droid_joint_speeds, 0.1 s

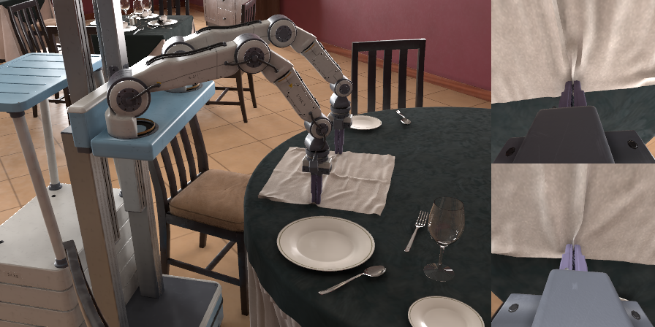R joints -26 71 76 0 33 -58, 738 41 13, 0 0 -100, 100 -9 0, 2. L joints 25 74 66 -1 39 -119, 770 410 14, 0 1 -100, -100 9 0, 2. Torso joints 766. Camera 914 -1396 839, -24 87 -44, 97 25 -4

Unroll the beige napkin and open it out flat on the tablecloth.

[0.00, -0.31, 0.16, 0.00, 0.15, 0.00, 1.00, 0.00, -0.32, 0.21, 0.00, 0.11, 0.00, 1.00, 0.001]
